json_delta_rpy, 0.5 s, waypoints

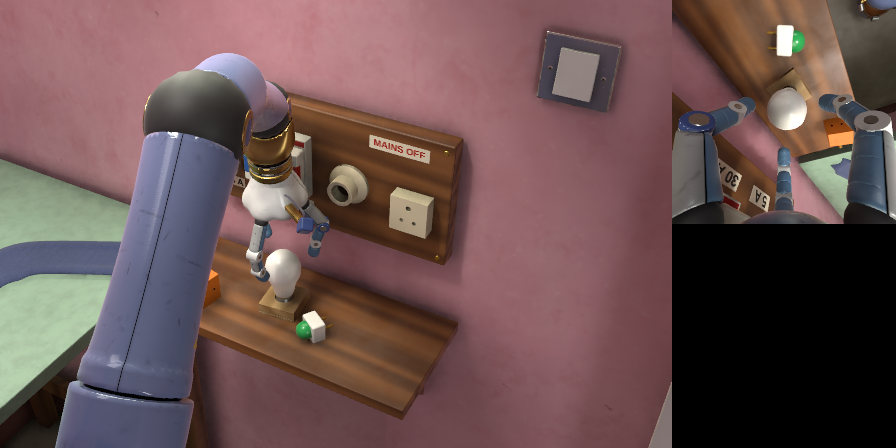R 616 152 911, 11 -1 -99, -44 89 -6, 83, tips 0 -45 147, 45 26 147, -45 26 147. Camera -210 -335 1672, 72 35 -60, 43 -90 0

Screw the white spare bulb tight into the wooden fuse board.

{"arm": {"position": {"x": 0.9, "y": -0.9, "z": -28.2}, "rotation": {"roll": 0.1, "pitch": 1.1, "yaw": -0.1}, "grip": 0.52, "thumb": {"thumb_x": 0.0, "thumb_y": 0.0, "thumb_z": -1.0}, "index": {"index_x": -6.0, "index_y": -3.5, "index_z": -0.2}, "middle": {"middle_x": 5.8, "middle_y": -3.6, "middle_z": -0.2}}}
